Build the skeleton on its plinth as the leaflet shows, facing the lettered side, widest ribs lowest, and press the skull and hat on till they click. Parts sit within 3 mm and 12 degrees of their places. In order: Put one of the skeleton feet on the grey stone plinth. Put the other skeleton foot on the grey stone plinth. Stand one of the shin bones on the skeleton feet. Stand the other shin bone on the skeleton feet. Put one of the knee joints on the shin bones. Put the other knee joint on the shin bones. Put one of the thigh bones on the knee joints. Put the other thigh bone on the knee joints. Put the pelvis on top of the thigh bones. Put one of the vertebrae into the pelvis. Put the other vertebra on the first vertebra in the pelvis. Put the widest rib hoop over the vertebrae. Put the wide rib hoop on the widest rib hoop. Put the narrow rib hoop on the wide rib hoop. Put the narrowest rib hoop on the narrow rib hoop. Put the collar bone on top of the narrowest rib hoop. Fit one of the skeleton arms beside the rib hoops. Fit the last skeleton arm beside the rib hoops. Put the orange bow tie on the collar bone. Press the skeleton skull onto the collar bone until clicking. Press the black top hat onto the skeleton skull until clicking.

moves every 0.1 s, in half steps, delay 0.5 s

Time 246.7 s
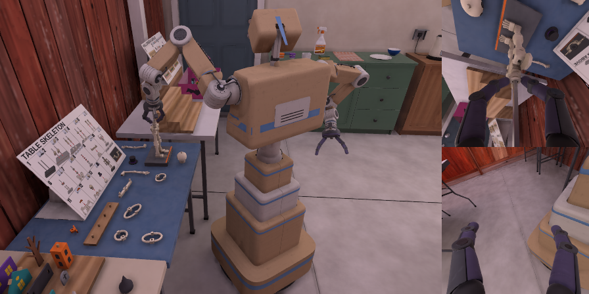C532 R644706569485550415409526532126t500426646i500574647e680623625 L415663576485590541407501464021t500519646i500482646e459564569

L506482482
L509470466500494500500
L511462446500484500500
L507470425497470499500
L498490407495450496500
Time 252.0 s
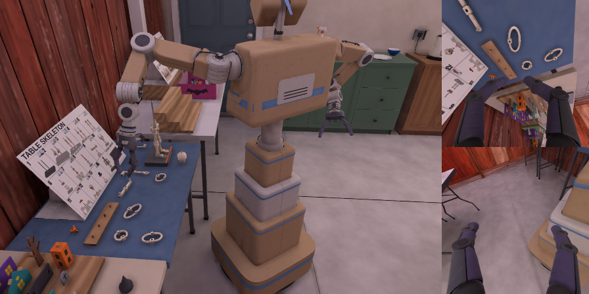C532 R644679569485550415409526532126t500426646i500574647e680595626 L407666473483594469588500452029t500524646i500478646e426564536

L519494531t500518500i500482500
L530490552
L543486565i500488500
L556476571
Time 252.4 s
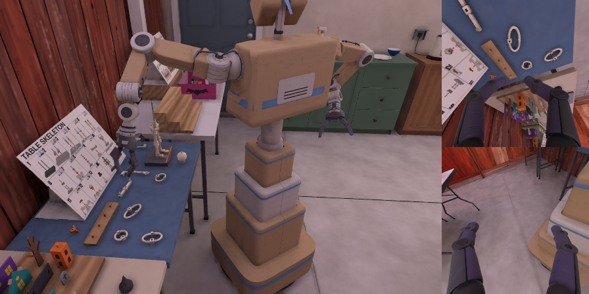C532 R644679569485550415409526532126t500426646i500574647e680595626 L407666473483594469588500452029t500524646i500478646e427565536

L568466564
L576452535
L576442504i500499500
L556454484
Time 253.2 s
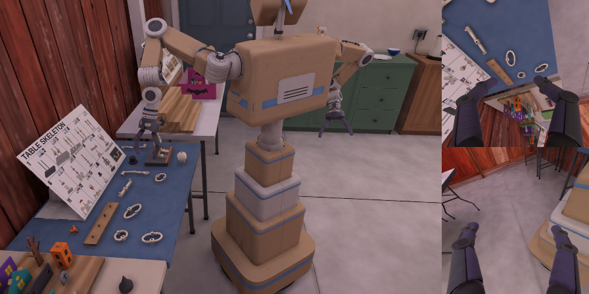C532 R644679569485550415409526531126t500426646i500574647e680595626 L428655493482593469587500452065t500541646i500460646e438552555

L503498479e496476460
L493518459e475504445
L477542441e457538435
L462568446e453562444
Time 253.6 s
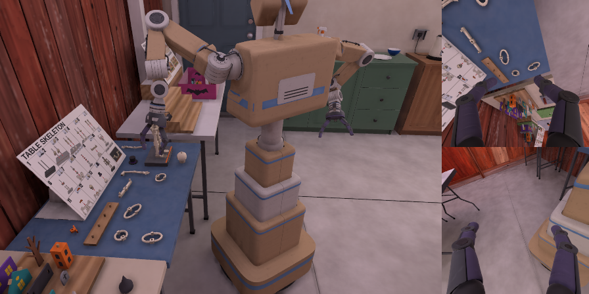C532 R644679569485550415409526532126t500426646i500574647e680595626 L433650490483594469587500452065t500541646i500459646e438547551

L452582464501500502500
L446588477
L449588482
L449590487
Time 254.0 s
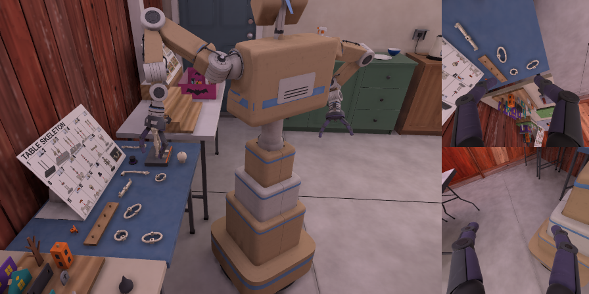C532 R644679569485550415409526532126t500426646i500574647e680595626 L432653483483594469588500452065t500541646i500459646e436545542

L451588490
L455586493
L461582494
L468568494e500570488
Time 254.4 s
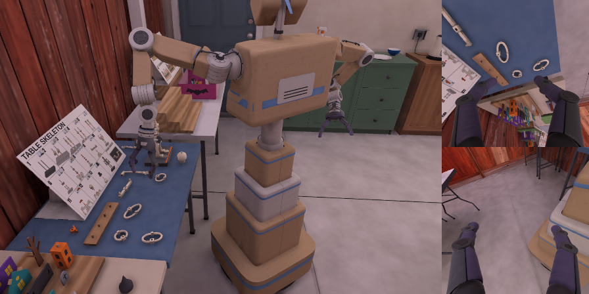C532 R644679569485550415409526532126t500426646i500574647e680595626 L422672476483594470588500452065t500541646i500459646e427560532

L478556495e508588535
L487542499e514588553
L499530503e514564534
L503520501e511540517
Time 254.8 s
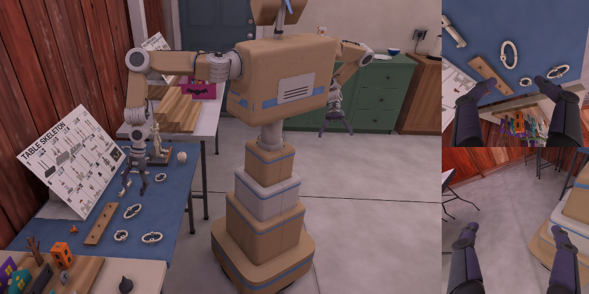C532 R644679569485550415409526532126t500426646i500574647e680595626 L411692474483594470588500452065t500541646i500459646e424575524

L502514499e507524507
L502508499e505516504
L500504500e504510507
L502502499
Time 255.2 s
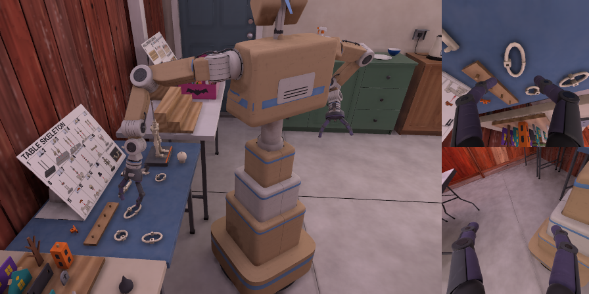C532 R644679569485550415409526532126t500426646i500574647e680595626 L406703473483594469588500452065t500541646i500459646e425593528

hold
hold
hold
L502502499
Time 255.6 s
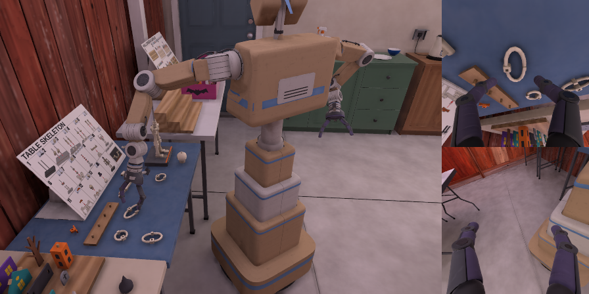C532 R644679569485550415409526532126t500426646i500574647e680595626 L407707473482594470588501452065t500541646i500459646e427599531

L502506499e504512502
Le504512502
hold
hold
hold
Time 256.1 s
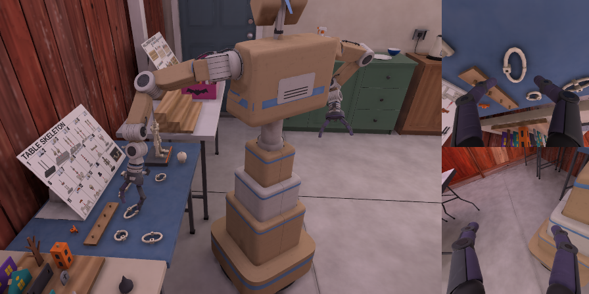C532 R644679569485550415409526532126t500426646i500574647e680595626 L407707473482594470588501452065t500541646i500459646e427601531

L504488502
L507474507
L510456515
L513442518
L517430515495500503500
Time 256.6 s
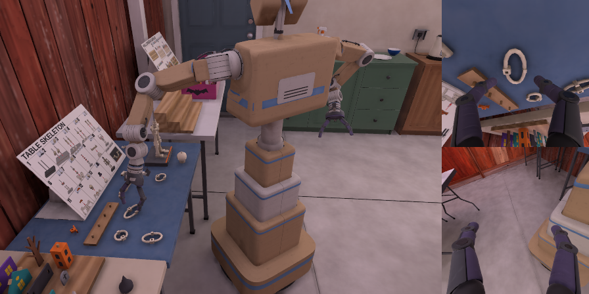C532 R644679569485550415409526532126t500426646i500574647e680595626 L407708473482594470588501452065t500541646i500459646e428602531

L519422507488500507500
L520418494477500512500
L517420482468500517500e520466566
L514434477468500517500e506450525
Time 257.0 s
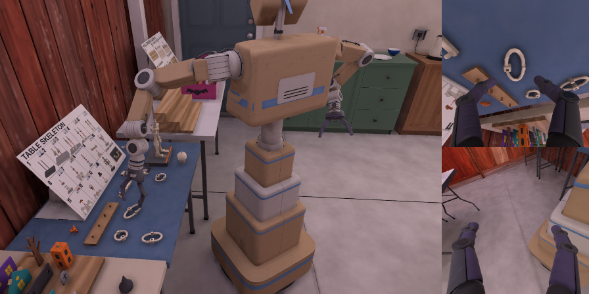C532 R644679569485550415409526532126t500426646i500574647e680595626 L408703475482594470587501452065t500541646i500459646e427597534

L511452476473500514500e491440482
L508464479479500511500e486448459
L504468481484500508500e489460460
L506458475485500507500e495468473
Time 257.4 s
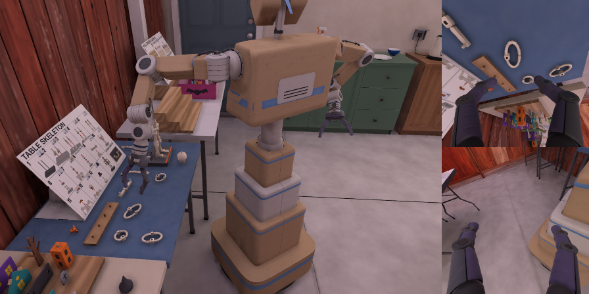C532 R644679569485550415409526532126t500426646i500574647e680595626 L412687477477590462587501451065t500541646i500459646e428587546

L508450467487498506500
L504458469498498501500
L500474474513500494500
L496506486525500487500
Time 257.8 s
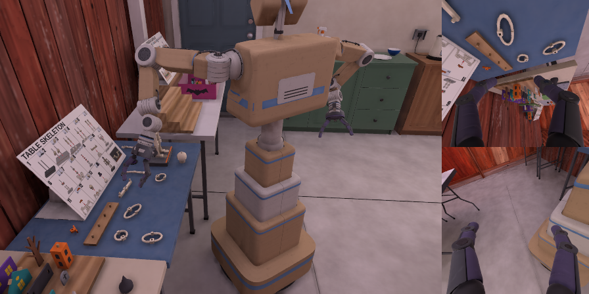C532 R644679569485550415409526532126t500426646i500574647e680595626 L414675472468577445587501451065t500541646i500459646e427576544

L487538499533500482500
L480564510537500479500
L478580518535502481500
L480588522527502486500
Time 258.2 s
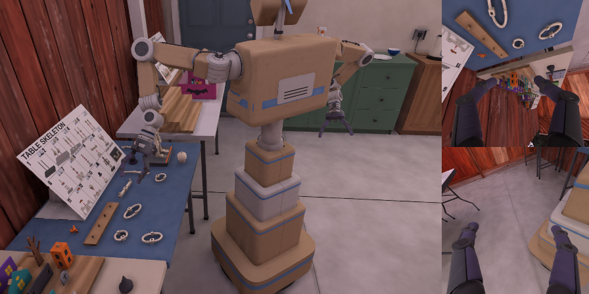C532 R644679569485550415409526532126t500426646i500574647e680595626 L415666466466573440587500451065t500541646i500459646e427568539

L485582521515500493500
L489560516
L493542511502500499500
L492528505501500502500e508514438
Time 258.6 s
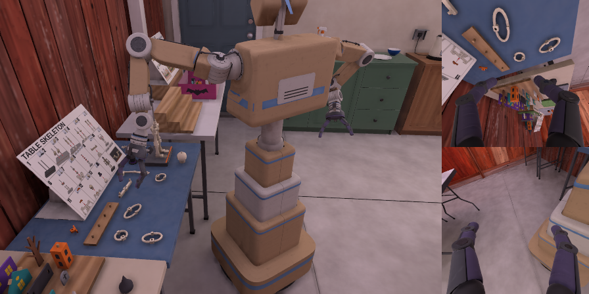C532 R644679568485550415409526532126t500426646i500574647e680595626 L413674466476588458588500452065t500541646i500459646e425563523

L493528504e526506387
L500532507e533526390
L503534508e525538427
L499528506e520538452
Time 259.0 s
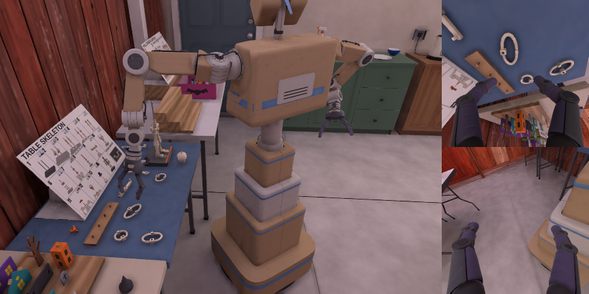C532 R643679569485550415409526532126t500426646i500574647e680595626 L409691470483594469587500452065t500541646i500459646e424574513

L498522504500500500500e516534469
L499518503
L501514502500500500500
L503510501
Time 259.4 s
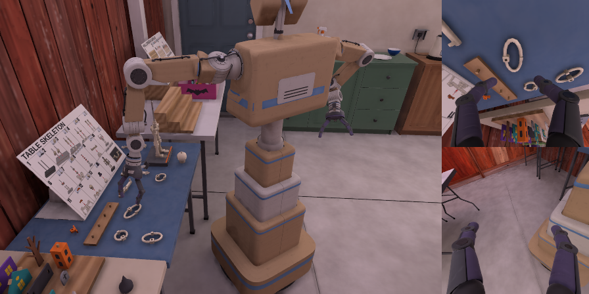C532 R644679568485550415409526532126t500426646i500574647e680595626 L407699472482594470588501452065t500541646i500459646e428578495

L502506499
L500504500
L500502500
hold
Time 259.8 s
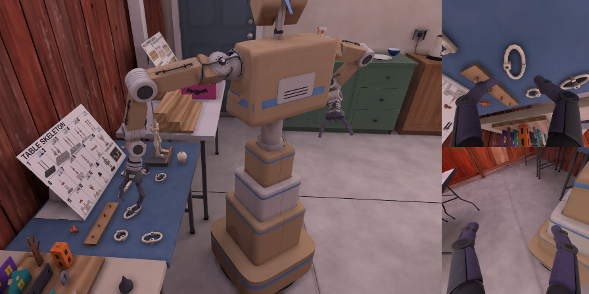C532 R644679569485550415409526532126t500426646i500574647e680595626 L407705473483594470587500451065t500541646i500459646e433586486

L502498499
hold
hold
L500508500
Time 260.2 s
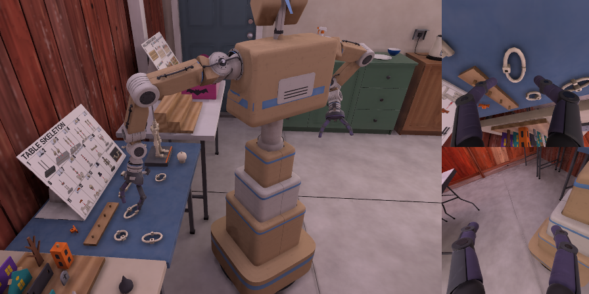C532 R644679569485550415409526532126t500426646i500574647e680595626 L407707473483594470587500452065t500541646i500459646e433588485

L500520500
L500526500e508532497
L502526499498500501500
L501520502
L502512499
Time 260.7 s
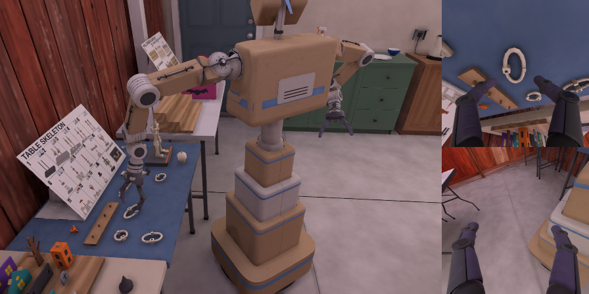C532 R644679568485550415409526532126t500426646i500574647e680595626 L407707473483594470587500452065t500541646i500459646e434589485

L500508500
L501506502
L501502502
hold
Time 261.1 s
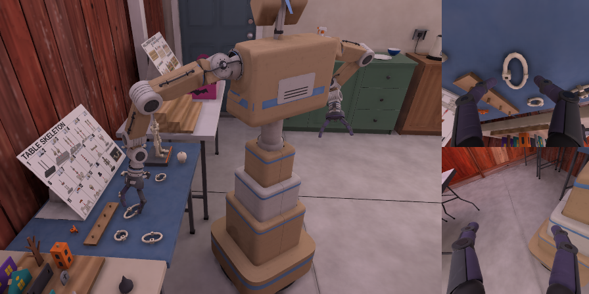C532 R644679568485550415409526532126t500426646i500574647e680595626 L407713473483594469588500452065t500541646i500459646e436597484

hold
L502502499t500495500i500505501
hold
L502504499
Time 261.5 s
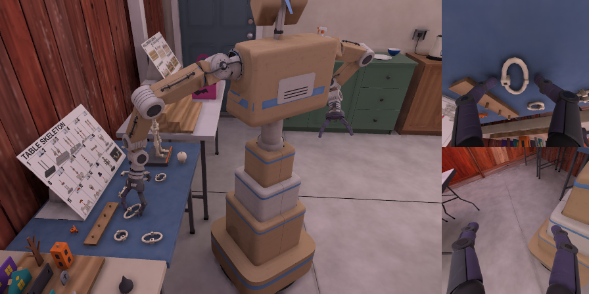C532 R644679568485550415409526532126t500426646i500574647e680595626 L407715473483594469588500452065t500541646i500460646e437599483

L502504499t500495500i500505500
Lt500495500i500505500
Lt500495500i500501500
Lt500495500
Lt500495500
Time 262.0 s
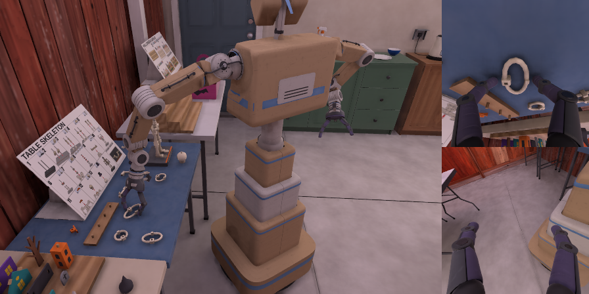C532 R644679569485550415409526532126t500426646i500574647e680595626 L407715473482593469587501452061t500538646i500461647e437599483

Lt500495500
Lt500495500i500501500
Lt500494500
hold
L500502500t500494499i500501500
Lt500494499
Lt500494500
Li500499500
Lt500496500
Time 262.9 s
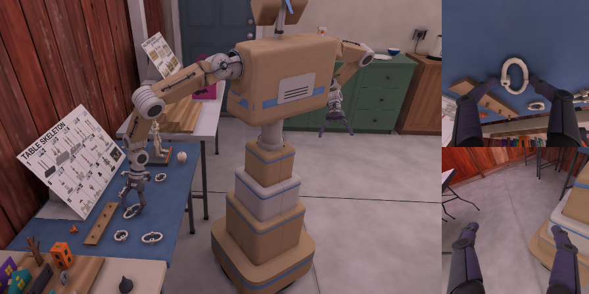C532 R644679569485550415409526532126t500426646i500574647e680595626 L407715473483593469587500452054t500531646i500460646e437599483

Lt500495500
Lt500495500
L500500500t500496499i500506500
L498490501t500490496i500518498
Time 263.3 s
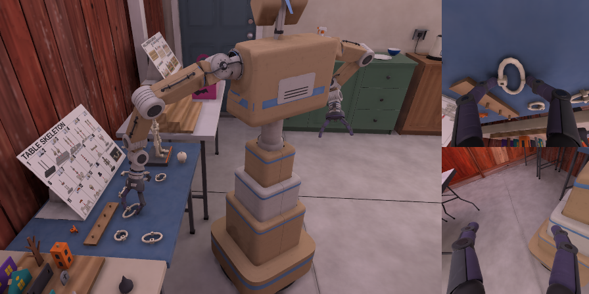C532 R644679569485550415409526532126t500426646i500574647e680595626 L407715473483594469587500452048t500524646i500460646e437599483

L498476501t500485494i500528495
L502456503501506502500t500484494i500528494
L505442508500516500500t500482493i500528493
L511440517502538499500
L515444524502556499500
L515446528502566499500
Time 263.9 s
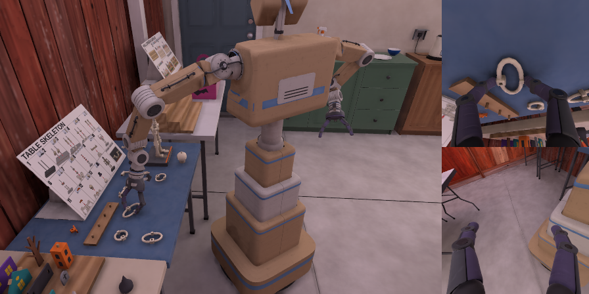C532 R644679568485550415409526532126t500426646i500574647e680595626 L407714473483594469587500451044t500522646i500461646e436596484

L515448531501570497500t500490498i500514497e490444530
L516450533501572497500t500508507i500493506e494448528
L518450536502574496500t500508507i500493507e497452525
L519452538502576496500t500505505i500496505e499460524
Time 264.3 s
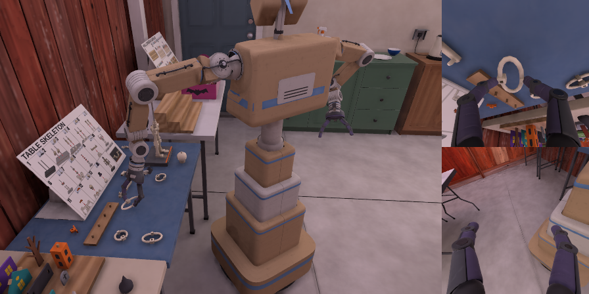C532 R644679568485550415409526532126t500426646i500574647e680595626 L407704475478594473579501439043t500521646i500462646e432584487

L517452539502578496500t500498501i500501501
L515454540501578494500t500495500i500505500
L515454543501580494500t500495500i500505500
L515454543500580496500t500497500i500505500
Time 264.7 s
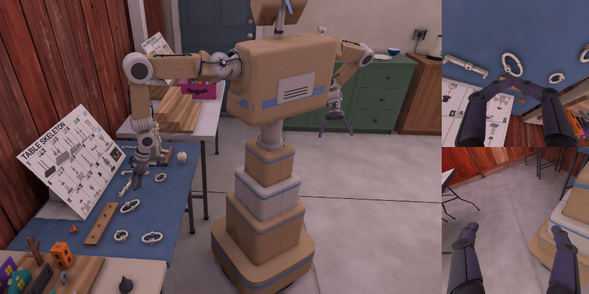C532 R644679569485550415409526532126t500426646i500574647e680595626 L410693483469594487538500408000t500504641i500488642e429570494

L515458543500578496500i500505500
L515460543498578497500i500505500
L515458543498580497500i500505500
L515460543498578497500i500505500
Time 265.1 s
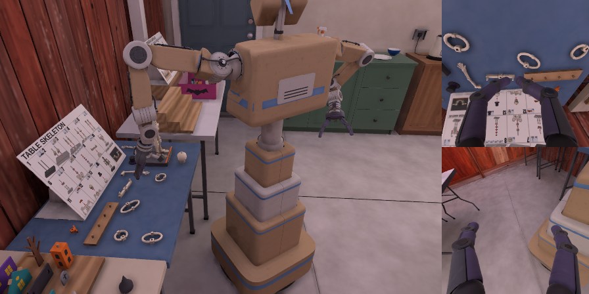C532 R644679569485550415409526532126t500426646i500574647e680595626 L414683492470595506482500402006t500508646i500484646e429561500

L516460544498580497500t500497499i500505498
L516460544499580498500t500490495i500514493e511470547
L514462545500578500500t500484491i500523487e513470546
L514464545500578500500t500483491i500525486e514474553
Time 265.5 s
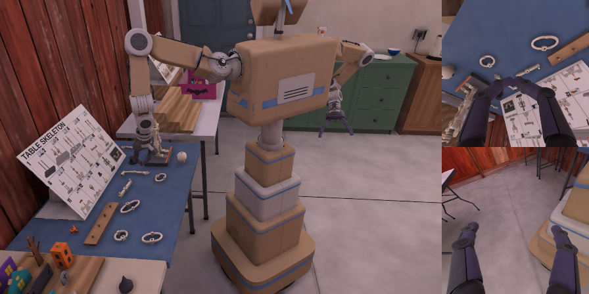C532 R644679569485550415409526532126t500426646i500574647e680595626 L417673502481596519429500430000t500505646i500490647e429554508

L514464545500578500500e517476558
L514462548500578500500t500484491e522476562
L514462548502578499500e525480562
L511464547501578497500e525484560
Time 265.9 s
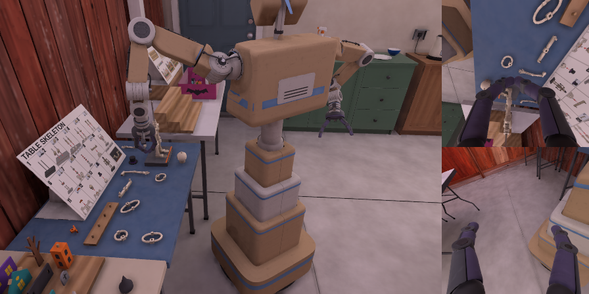C532 R644679569485550415409526532126t500426646i500574647e680595626 L420664514498597524400500491000t500504646i500493646e432546522

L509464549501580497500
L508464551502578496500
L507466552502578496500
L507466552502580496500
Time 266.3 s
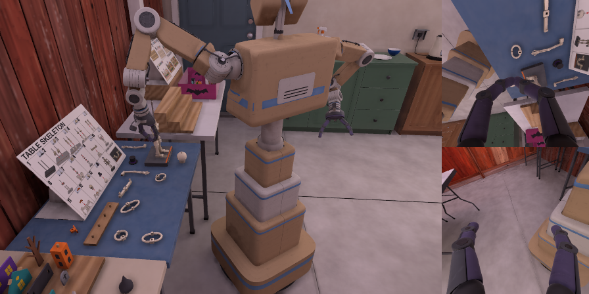C532 R644679569485550415409526532126t500426646i500574647e680595626 L423657523510597521409500542000t500503645i500493646e435541532

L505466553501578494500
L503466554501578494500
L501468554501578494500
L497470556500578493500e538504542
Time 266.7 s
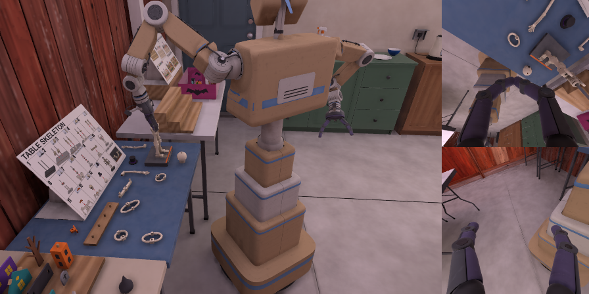C532 R644679569485550415409526532126t500426646i500574647e680595626 L426649535522597512448501586000t500503645i500493646e441538546

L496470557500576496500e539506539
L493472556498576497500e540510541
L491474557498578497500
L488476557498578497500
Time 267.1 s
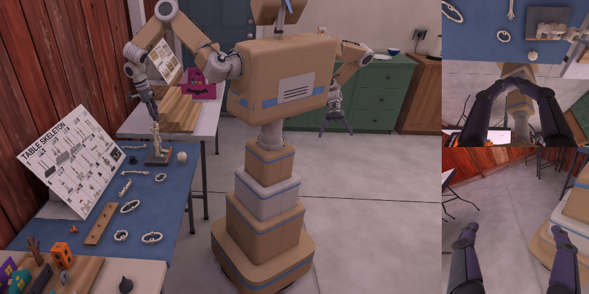C532 R644679569485550415409526532126t500426646i500574647e680595626 L427641548528596495514501599000t500503645i500493646e453538562

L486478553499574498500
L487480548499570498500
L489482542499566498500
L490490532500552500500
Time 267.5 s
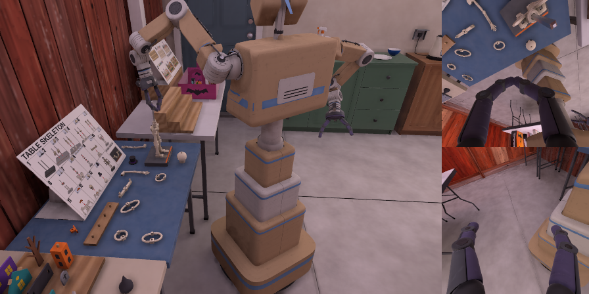C532 R644679569485550415409526532126t500426646i500574647e680595626 L426636559525595479562501579000t500503645i500493646e459539569

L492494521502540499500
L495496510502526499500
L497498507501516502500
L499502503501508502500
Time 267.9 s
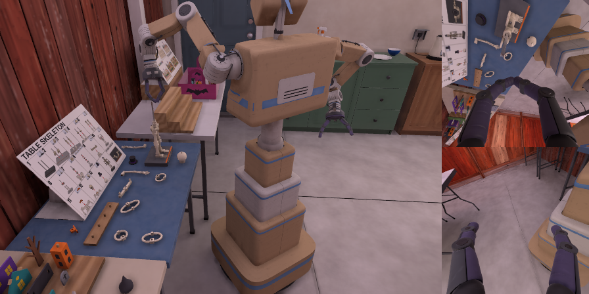C532 R644679569485550415409526532126t500426646i500574647e680595626 L424631571510594467595501532000t500503645i500493646e468543578

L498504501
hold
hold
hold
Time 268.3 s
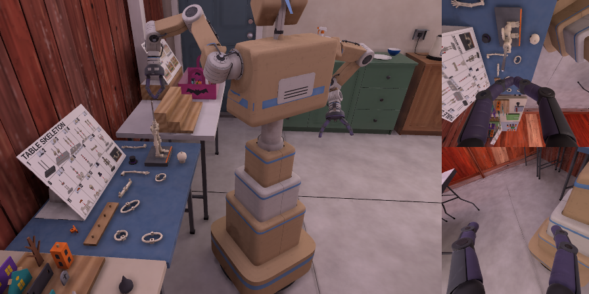C532 R644679569485550415409526532126t500426646i500574647e680595626 L422630577500594465600500500000t500503645i500493646e473546581

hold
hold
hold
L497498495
